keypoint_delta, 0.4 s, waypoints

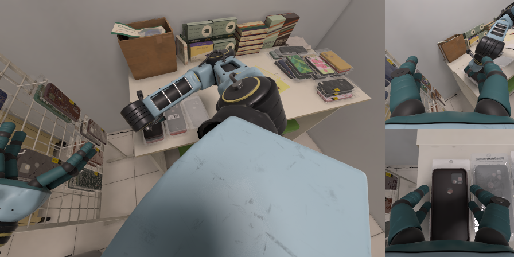R -181 492 342, -15 82 55, 96 0 27, 74, tips 19 -45 131, 19 44 131, -19 46 131, -19 -46 131. L -286 262 118, 11 7 99, 91 39 -13, 112, tips 19 66 131, 19 -66 131, -19 -66 131, -19 66 131. Camera 540, 0 86 50, 100 0 0

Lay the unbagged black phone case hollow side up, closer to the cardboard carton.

R500474500504501502495501500t500500500i500499500m500498500r500502500 L500500500500500500500500500
